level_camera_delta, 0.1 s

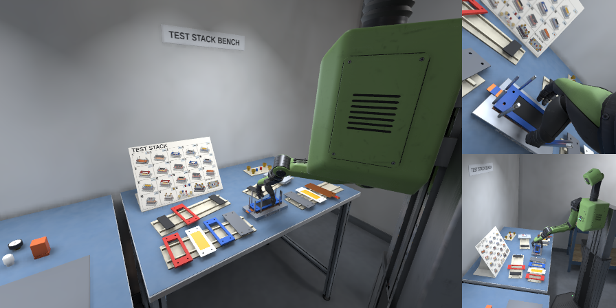R 167 506 841, 18 98 4, -51 6 86, 69, tips 15 5 124, 24 90 125, 6 88 125, -10 40 66. Base. Camera 559, 0 32 95, 100 -1 0

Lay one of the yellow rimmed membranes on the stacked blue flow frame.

R500493500t500500500i500499500m500500500r500500500 B500500500
